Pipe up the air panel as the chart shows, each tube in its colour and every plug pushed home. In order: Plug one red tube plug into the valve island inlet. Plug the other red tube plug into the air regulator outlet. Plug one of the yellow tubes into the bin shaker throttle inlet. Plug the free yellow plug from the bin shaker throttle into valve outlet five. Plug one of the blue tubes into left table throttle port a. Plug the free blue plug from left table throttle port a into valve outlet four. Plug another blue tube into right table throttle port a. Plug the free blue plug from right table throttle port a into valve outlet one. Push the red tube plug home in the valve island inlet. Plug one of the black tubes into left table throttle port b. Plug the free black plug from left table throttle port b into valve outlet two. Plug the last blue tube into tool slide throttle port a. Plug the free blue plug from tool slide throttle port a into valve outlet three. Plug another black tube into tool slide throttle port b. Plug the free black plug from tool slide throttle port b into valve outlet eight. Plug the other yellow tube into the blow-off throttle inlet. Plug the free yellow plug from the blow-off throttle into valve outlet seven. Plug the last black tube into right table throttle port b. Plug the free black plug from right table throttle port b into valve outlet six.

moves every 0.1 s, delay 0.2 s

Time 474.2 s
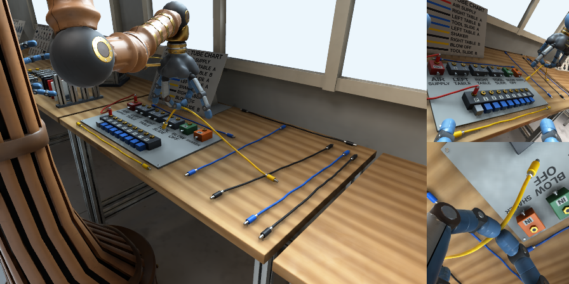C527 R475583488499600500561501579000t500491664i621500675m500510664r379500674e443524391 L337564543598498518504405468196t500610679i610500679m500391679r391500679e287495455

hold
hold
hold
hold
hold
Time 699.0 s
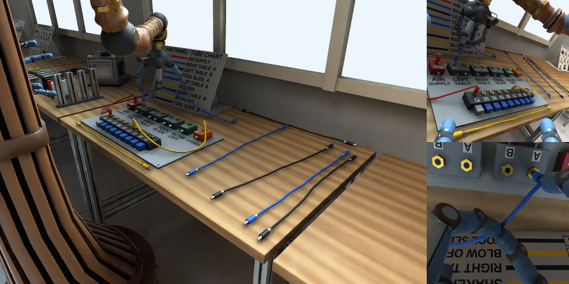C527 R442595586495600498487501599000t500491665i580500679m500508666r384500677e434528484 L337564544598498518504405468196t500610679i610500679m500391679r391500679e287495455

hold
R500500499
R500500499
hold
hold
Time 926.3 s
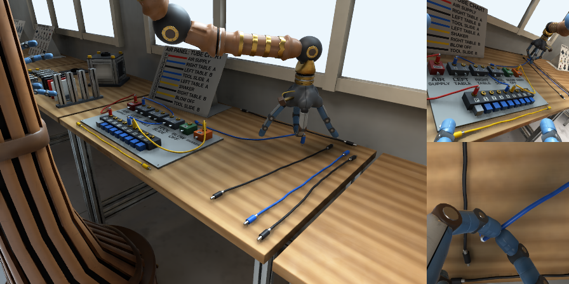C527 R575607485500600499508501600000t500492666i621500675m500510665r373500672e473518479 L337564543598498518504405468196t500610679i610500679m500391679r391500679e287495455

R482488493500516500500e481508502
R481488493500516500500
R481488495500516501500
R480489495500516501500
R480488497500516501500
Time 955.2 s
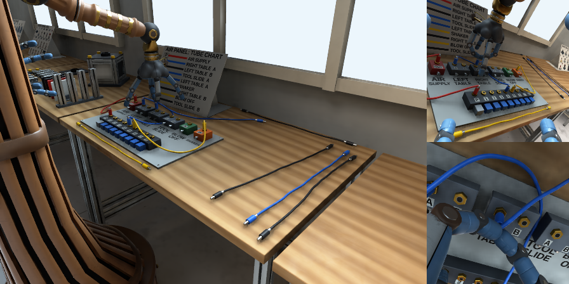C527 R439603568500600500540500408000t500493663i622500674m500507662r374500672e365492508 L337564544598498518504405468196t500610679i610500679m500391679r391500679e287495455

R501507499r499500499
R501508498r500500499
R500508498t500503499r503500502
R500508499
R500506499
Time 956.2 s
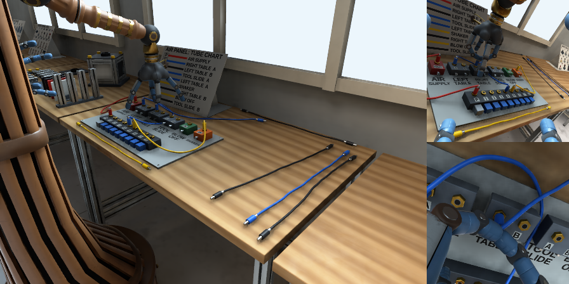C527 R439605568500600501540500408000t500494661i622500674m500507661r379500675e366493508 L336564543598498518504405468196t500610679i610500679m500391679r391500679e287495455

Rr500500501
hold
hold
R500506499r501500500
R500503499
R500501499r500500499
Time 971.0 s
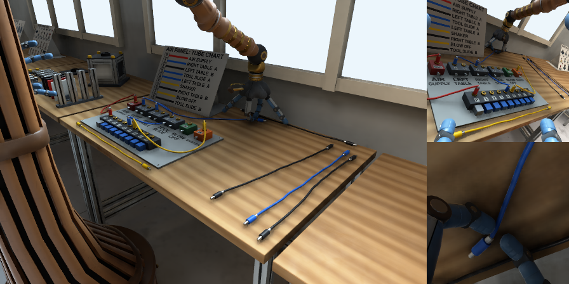C527 R547623561500600499551501586016t500482663i646500657m500518663r354500658e484494504 L337564544598498518504405468196t500610679i610500679m500391679r391500679e287495455

hold
hold
hold
Rt500503500m500497500
Rt500505500m500495500
Rt500505500
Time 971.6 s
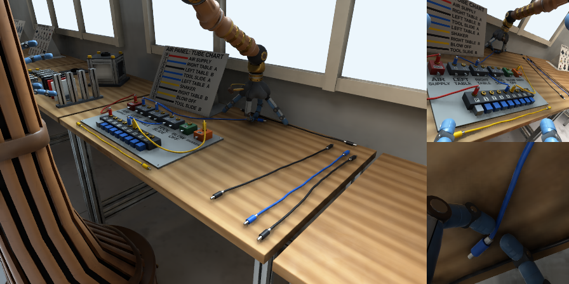C527 R547624561499600499551501586016t500482663i646500657m500518663r354500658e487492503 L337564544598498518504405468196t500610679i610500679m500391679r391500679e287495455

Rt500505500m500495500
Rt500505500m500495500
Rt500505500m500495500
Rt500506499m500494499
Rt500506499m500493500
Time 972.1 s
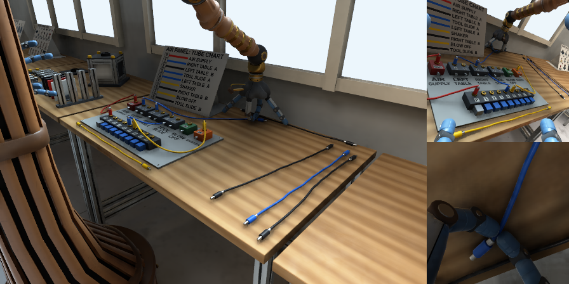C527 R547624561499600499551501586003t500489664i646500657m500512664r354500658e487492503 L337564544598498518504405468196t500610679i610500679m500391679r391500679e287495455

Rt500503497m500496497
Rt500505495i496500504m500492494r504500503
Rt500507494i493500506m500491493r507500506
Ri493500506r508500506
Ri492500506r508500506
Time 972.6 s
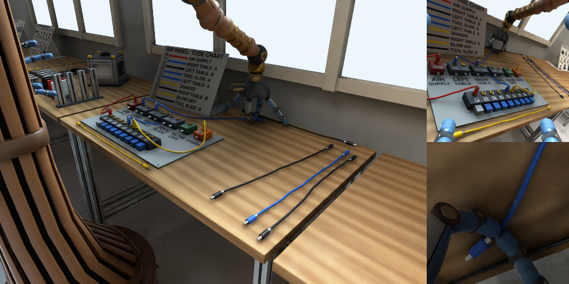C527 R547624561499600499551501586000t500491664i645500658m500510664r356500659e487492503 L337564544598498518504405468196t500610679i610500679m500391679r391500679e287495455

Ri492500506r508500506
Ri492500506r508500505
R499498499i492500505r508500505e492504503
R499496500i492500505r508500505
R498494499i493500505r507500504
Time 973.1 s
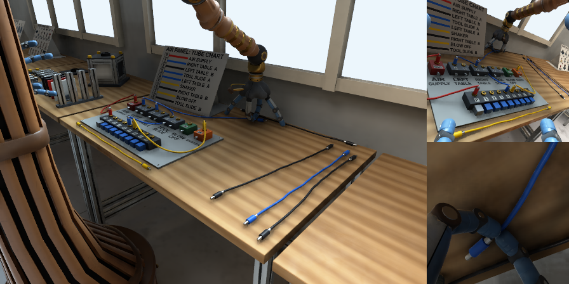C527 R547623561499600499551501586000t500491665i634500667m500510665r368500668e487492503 L337564544598498518504405468196t500610679i610500679m500391679r391500679e287495455

R499491498i492500505r507500504
R498489499r506500503
R499488499i499500500
R499487498i499500500
R498487496i499500500r501500501
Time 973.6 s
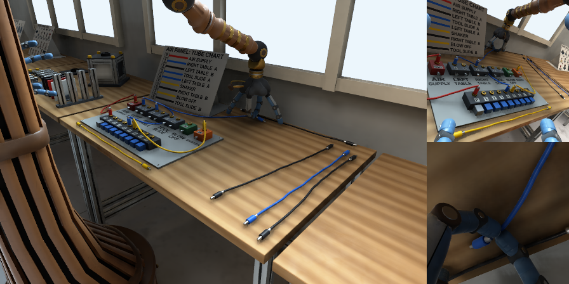C527 R547620561499600499551501586000t500491665i623500674m500510665r377500673e476498507 L337564544598498518504405468196t500610679i610500679m500391679r391500679e287495455

R495485493i497500501
R493482491
R491481489
R490481488500500500500
R491486489
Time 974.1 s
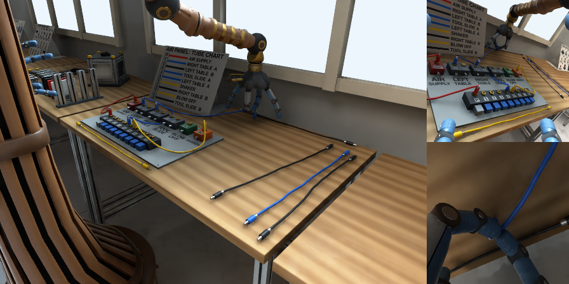C527 R545611558500600500551500586000t500491665i621500674m500510665r379500674e463503510 L337564544598498518504405468196t500610679i610500679m500391679r391500679e287495455

R494490492
R497495495
hold
hold
hold
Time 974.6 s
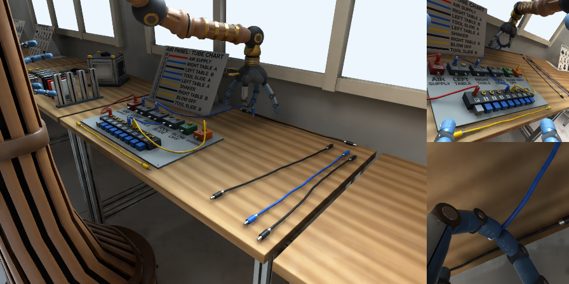C527 R542606555500600500551500586000t500491665i621500674m500510665r379500674e452508509 L337564544598498518504405468196t500610679i610500679m500391679r391500679e287495455

hold
hold
R499499499
hold
hold
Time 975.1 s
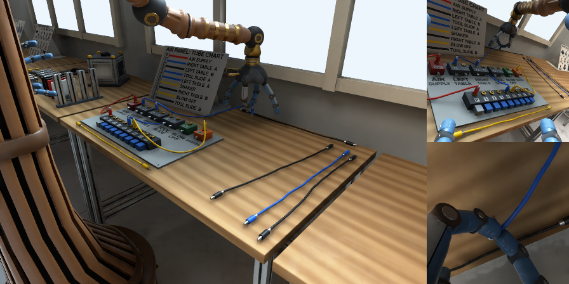C527 R542606555500600500551501586000t500491665i621500674m500510665r379500674e453508509 L337564544598498518504405468196t500610679i610500679m500391679r391500679e287495455

hold
hold
hold
hold
hold
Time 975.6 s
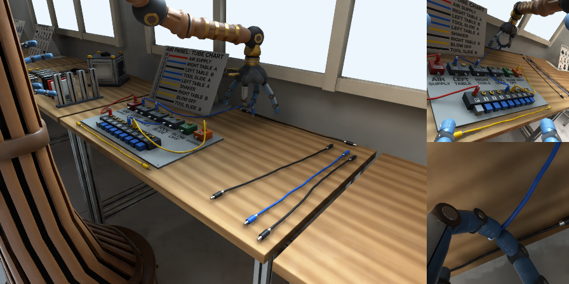C527 R542606555500600500551501586000t500491665i621500674m500510665r379500674e452508509 L337564544598498518504405468196t500610679i610500679m500391679r391500679e287495455

hold
hold
hold
hold
hold
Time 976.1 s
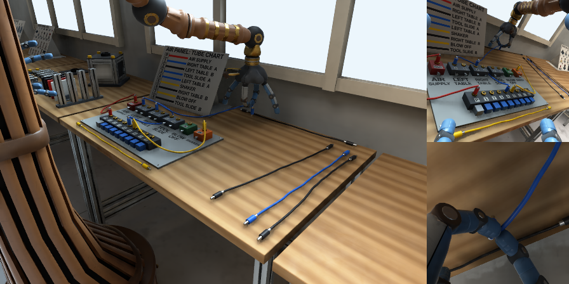C527 R542606555500600500551501586000t500491665i621500674m500510665r379500674e452508509 L337564544598498518504405468196t500610679i610500679m500391679r391500679e287495455

hold
hold
hold
hold
hold
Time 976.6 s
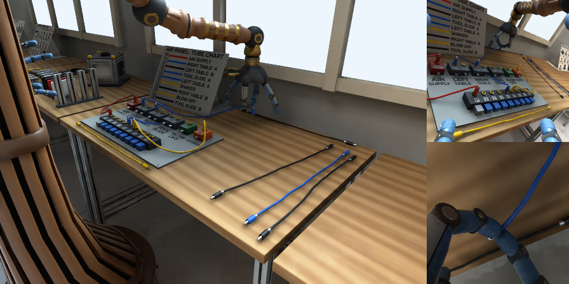C527 R542606555500600500551501586000t500491665i621500674m500510665r379500674e452508509 L337564544598498518504405468196t500610679i610500679m500391679r391500679e287495455

hold
hold
hold
hold
hold
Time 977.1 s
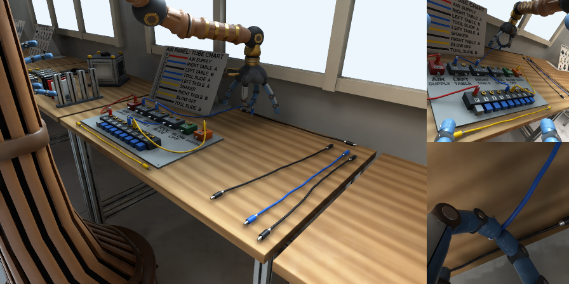C527 R542606555500600500551501586000t500491665i621500674m500510665r379500674e452508509 L337564544598498518504405468196t500610679i610500679m500391679r391500679e287495455

hold
hold
hold
hold
hold
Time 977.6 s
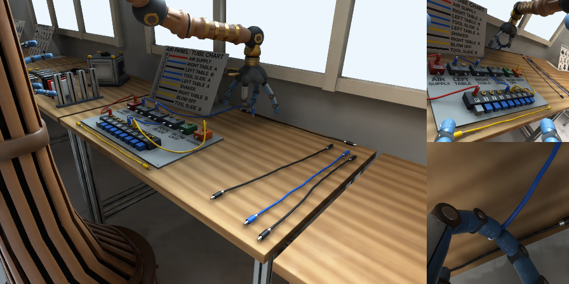C527 R542606555500600500551501586000t500491665i621500674m500510665r379500674e452508509 L337564544598498518504405468196t500610679i610500679m500391679r391500679e287495455

hold
hold
hold
hold
hold
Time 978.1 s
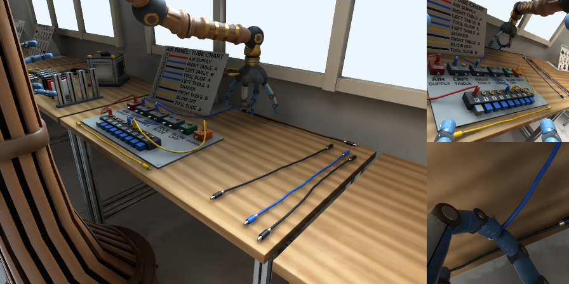C527 R542606555500600500551501586000t500491665i621500674m500510665r379500674e452508509 L337564544598498518504405468196t500610679i610500679m500391679r391500679e287495455

hold
hold
hold
hold
hold
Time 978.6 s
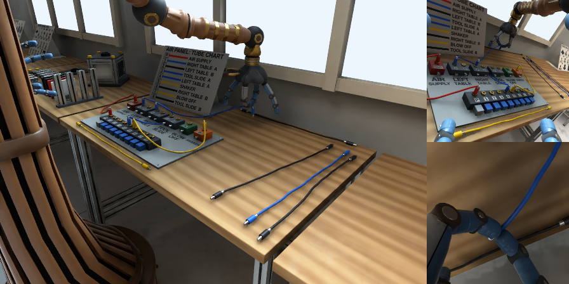C527 R542606555500600500551501586000t500491665i621500674m500510665r379500674e452508509 L337564544598498518504405468196t500610679i610500679m500391679r391500679e287495455

hold
hold
hold
hold
hold
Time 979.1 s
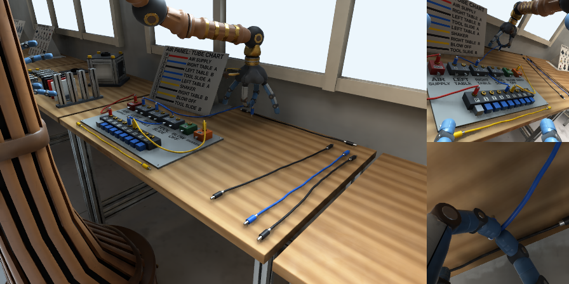C527 R542606555500600500551501586000t500491665i621500674m500510665r379500674e452508509 L337564544598498518504405468196t500610679i610500679m500391679r391500679e287495455

hold
hold
hold
hold
hold
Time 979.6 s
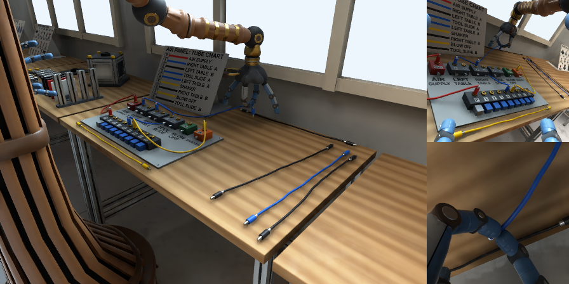C527 R542606555500600500551501586000t500491665i621500674m500510665r379500674e452508509 L337564544598498518504405468196t500610679i610500679m500391679r391500679e287495455

hold
hold
hold
hold
hold
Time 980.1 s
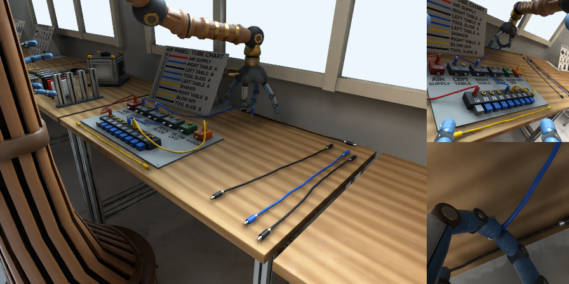C527 R542606555500600500551501586000t500491665i621500674m500510665r379500674e452508509 L337564544598498518504405468196t500610679i610500679m500391679r391500679e287495455

hold
hold
hold
hold
hold
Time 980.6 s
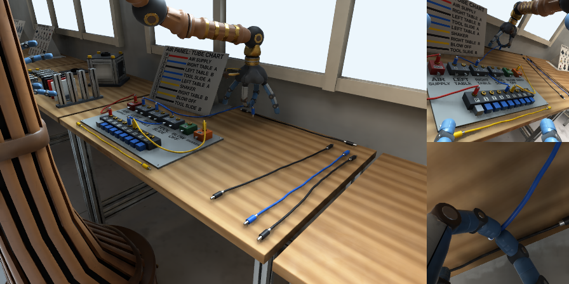C527 R542606555500600500551501586000t500491665i621500674m500510665r379500674e452508509 L337564544598498518504405468196t500610679i610500679m500391679r391500679e287495455

hold
hold
hold
hold
hold
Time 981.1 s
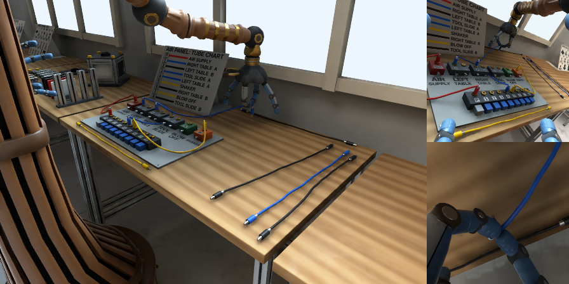C527 R542606555500600500551501586000t500491665i621500674m500510665r379500674e452508509 L337564544598498518504405468196t500610679i610500679m500391679r391500679e287495455

hold
hold
hold
hold
hold
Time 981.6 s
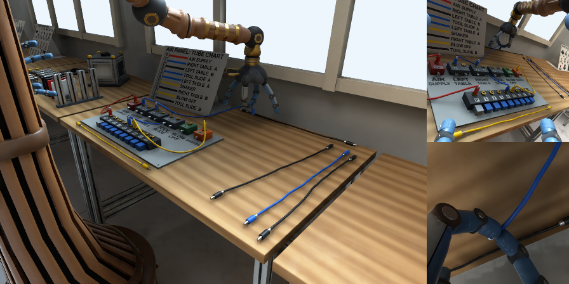C527 R542606555500600500551501586000t500491665i621500674m500510665r379500674e452508509 L337564544598498518504405468196t500610679i610500679m500391679r391500679e287495455

hold
hold
hold
hold
hold
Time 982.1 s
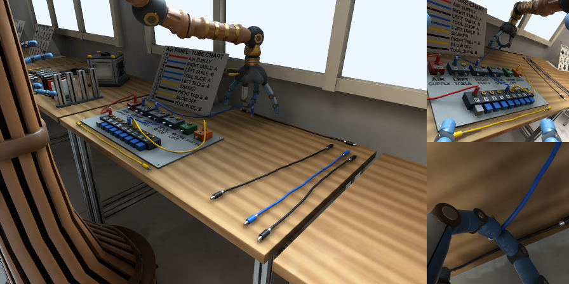C527 R542606555500600500551501586000t500491665i621500674m500510665r379500674e452508509 L337564544598498518504405468196t500610679i610500679m500391679r391500679e287495455

hold
hold
hold
hold
hold
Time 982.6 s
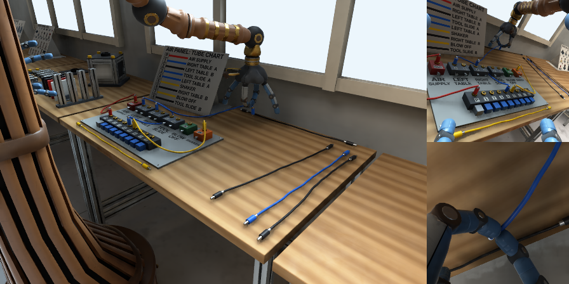C527 R542606555500600500551501586000t500491665i621500674m500510665r379500674e452508509 L337564544598498518504405468196t500610679i610500679m500391679r391500679e287495455

hold
hold
hold
hold
hold
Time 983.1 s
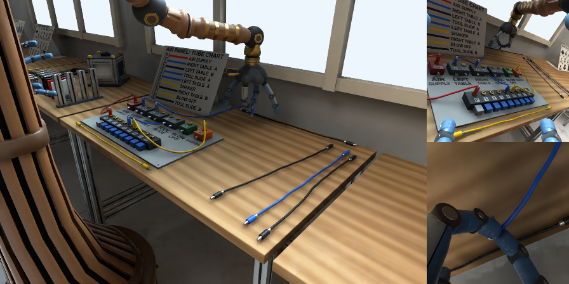C527 R542606555500600500551501586000t500491665i621500674m500510665r379500674e452508509 L337564544598498518504405468196t500610679i610500679m500391679r391500679e287495455

hold
hold
hold
hold
hold
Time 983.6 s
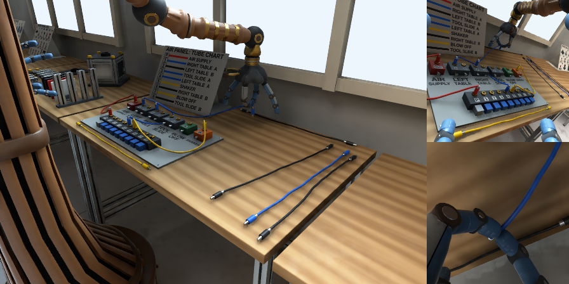C527 R542606555500600500551501586000t500491665i621500674m500510665r379500674e452508509 L337564544598498518504405468196t500610679i610500679m500391679r391500679e287495455

hold
hold
hold
hold
hold
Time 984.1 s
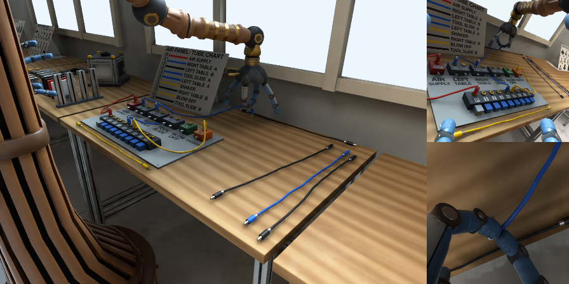C527 R542606555500600500551501586000t500491665i621500674m500510665r379500674e452508509 L337564544598498518504405468196t500610679i610500679m500391679r391500679e287495455

hold
hold
R496495495500502500500
R493490489500503500500
R489485484500504500500
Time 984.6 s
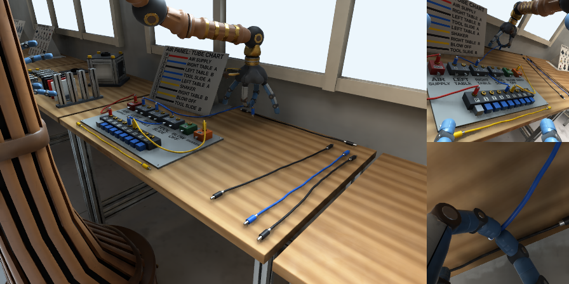C527 R542606554500600500551501586000t500491665i621500674m500510665r379500674e452508509 L337564544598498518504405468196t500610679i610500679m500391679r391500679e287495455

R485483481500505500500
R482483481500506500500
R481484483500506501500
R480484486500506501500e478507494
R479484488499506501500
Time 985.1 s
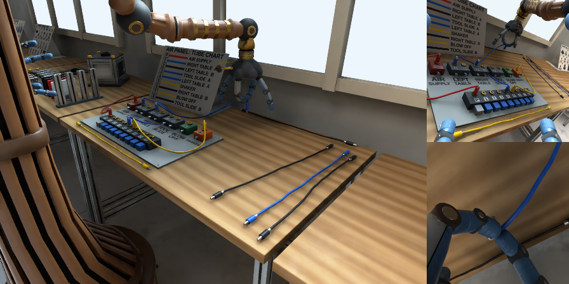C527 R534597546500600500559500581000t500492665i621500674m500510665r379500674e440514505 L337564544598498518504405468196t500610679i610500679m500391679r391500679e287495455

R477484490499506501500
R476484492499506501500
R475485494500507501500
R473486496500507501500
R470485497499508501500e475503495
